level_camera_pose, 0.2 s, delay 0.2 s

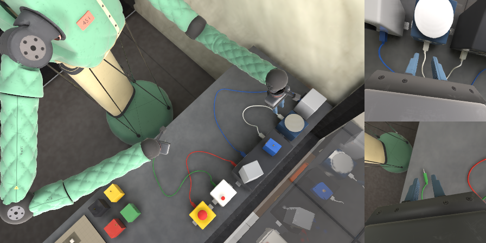R -215 1275 306, 10 94 33, 96 0 -28, 31. L 334 1234 455, 23 94 -24, -72 0 -69, 33. Base. Camera 1336, -9 95 31, 100 9 0
R446819327510594533596500472031 L584809364523594476428500431033 B500500500

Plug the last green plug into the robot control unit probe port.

R446823326509594533596500473031
